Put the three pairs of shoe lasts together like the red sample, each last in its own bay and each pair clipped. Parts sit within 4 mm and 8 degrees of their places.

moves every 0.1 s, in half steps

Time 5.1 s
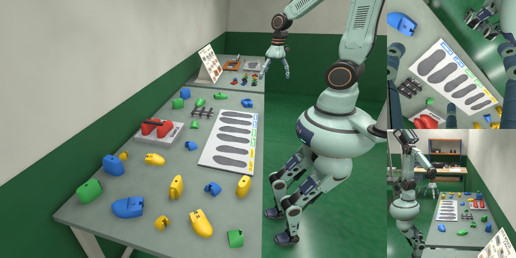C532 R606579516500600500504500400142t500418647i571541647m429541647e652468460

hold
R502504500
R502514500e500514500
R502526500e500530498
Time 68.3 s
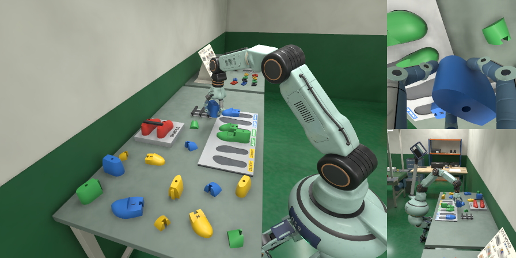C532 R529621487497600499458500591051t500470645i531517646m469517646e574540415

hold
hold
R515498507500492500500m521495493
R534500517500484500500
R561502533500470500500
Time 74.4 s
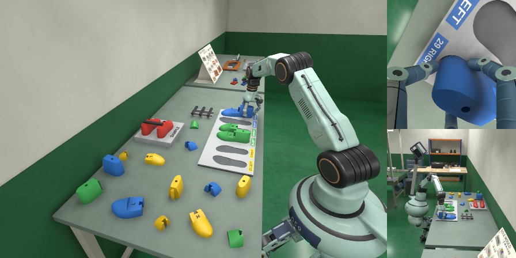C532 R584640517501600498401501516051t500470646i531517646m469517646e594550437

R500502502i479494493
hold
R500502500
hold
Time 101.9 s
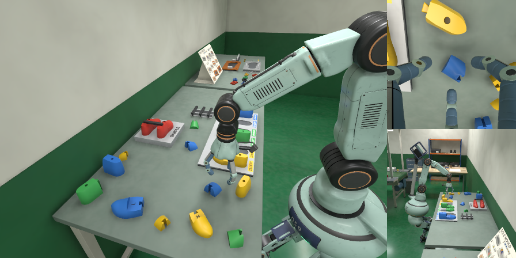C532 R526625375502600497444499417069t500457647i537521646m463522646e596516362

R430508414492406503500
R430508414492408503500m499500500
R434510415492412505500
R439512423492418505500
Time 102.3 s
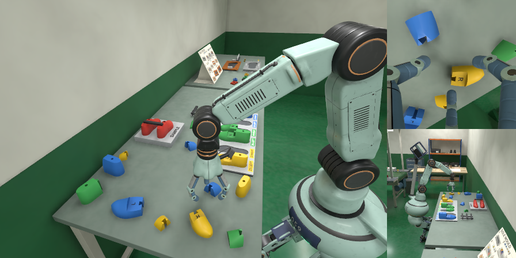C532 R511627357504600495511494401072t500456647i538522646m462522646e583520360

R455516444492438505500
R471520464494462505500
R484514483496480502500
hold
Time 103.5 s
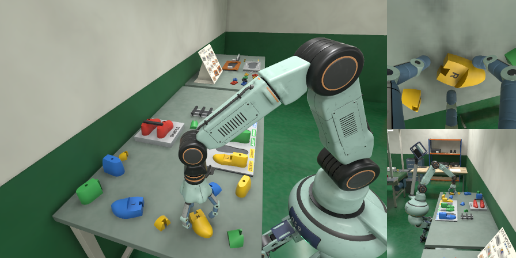C532 R504641348504600492542491410072t500456647i538522646m462522646e571527358

R500514500
hold
R500500502
Rt500512500i490494500m510494500
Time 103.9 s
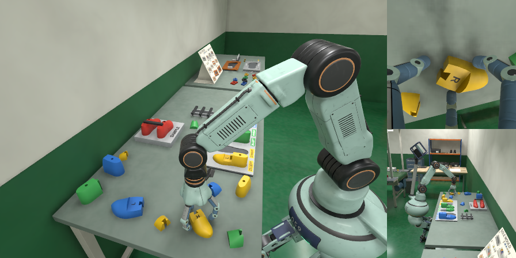C532 R504642348504600492542491410072t500456647i538522646m462522646e570528358

hold
Rt500512500i490494500m510494500
Rt500509500i496498500m501500500
Rt500502499i495498499m505498499
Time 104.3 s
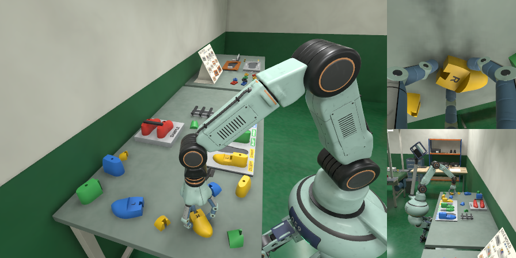C532 R504642348504600492542491410052t500470647i531517647m468517647e570528358

Rt500504497i489495496m511495496
Rt500507496i483491494m517491494
Rt500508497i483492494m517492494
hold
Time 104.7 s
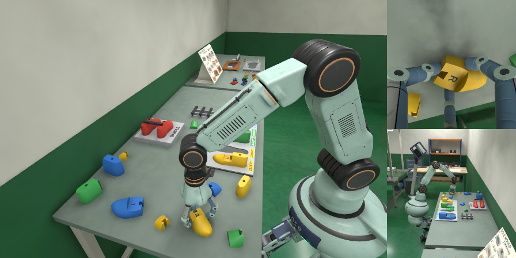C532 R504642348504600492542491410045t500475644i530513646m469513646e570528358

Rt500504499
Rm517495495
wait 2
R500486500
R502468502500502500500m517496495
R507450511502510502500
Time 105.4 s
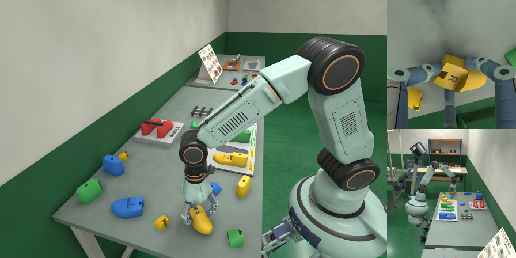C532 R504638349504600492541491409045t500475644i530513646m470513646e572527358

R514436527502520500500
R525438554502540500500
R535450581504560500500i483496495
R545464598506574499500
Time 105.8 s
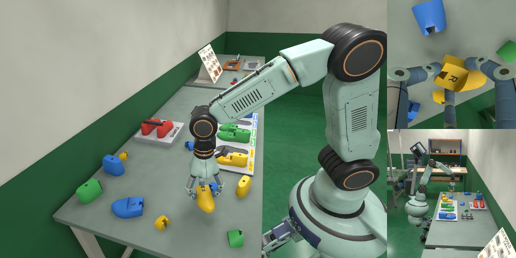C532 R510626362501600494507494400045t500475644i530513646m470513646e583520361

R549476604504580500500
R550482608504582500500
R552484608504582500500
R552486608502584500500
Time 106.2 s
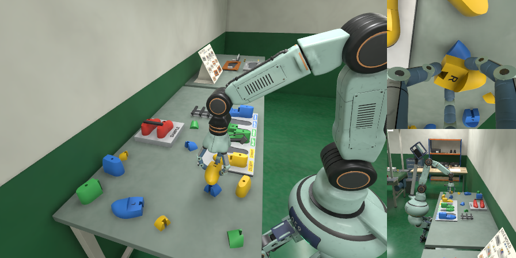C532 R521622385497600496447495415044t500475644i530513646m470513646e594516363

R550486608502582502500t500503499
R550490612502582502500
R552492612502584504500
R552494612500584504500
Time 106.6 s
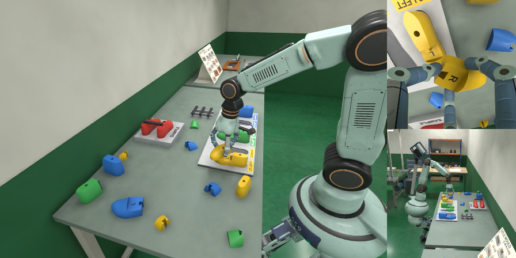C532 R532619409492600499408493462044t500475644i530513646m470513646e597515363

R550494610498582504500
R547498604498578504500
R542502595498572504500m517497495
R532514569498554502500
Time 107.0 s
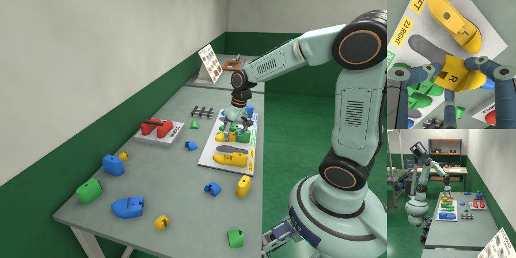C532 R542619430489599501402489517044t500475644i530513646m470513646e595516368

R522532548500536502500
R512558525502518502500
R505574510502508500500
R502566502i483497495
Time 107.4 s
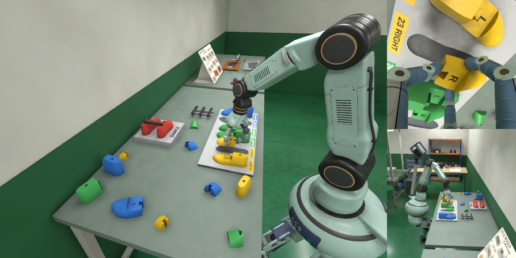C532 R544632435489599503405488529044t500475644i530513646m470514646e590518375

R500542500
R502520500
hold
R500500500
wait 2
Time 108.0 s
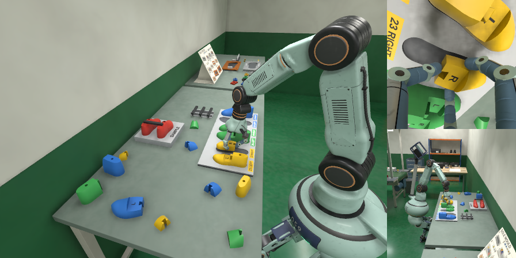C532 R544636435489599503405488529044t500475644i530513646m470514646e588519377

R500502498
R500506498
R498508500i482497495
R500510500m518497495
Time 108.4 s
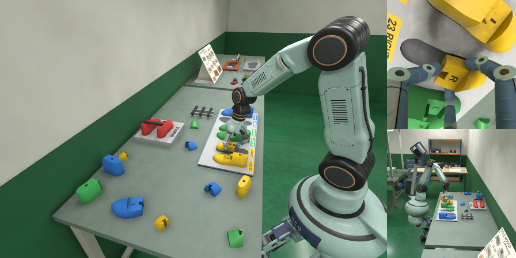C532 R544638435489599503405488529044t500475644i530514646m470514646e587519378

R500510500
R500510500i482497494
R500510500
R500508500
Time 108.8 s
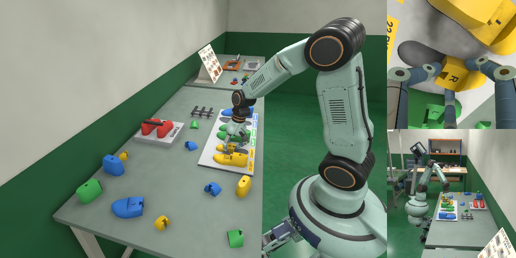C532 R544640435489599503405488529044t500476644i530514646m470514646e586520379

R498504500
R498504500
R500502500
R500500500
hold
R500500500
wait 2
Rm518497494
Rt500502499i486496495m516498495
Rt500501500i494499499m507499499
Rt500499500i501500500m499500500
